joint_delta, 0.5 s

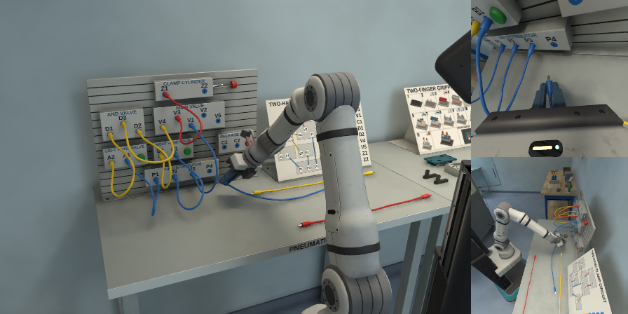R joints 59 19 110 62 36 -67, 456 -439 65, 68 -13 -72, -50 -79 -34, 12. Torso joints 340. Base. Camera 149 679 606, 22 -90 -37, -97 -24 0

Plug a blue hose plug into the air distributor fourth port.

R448490516558362656488 B500500500
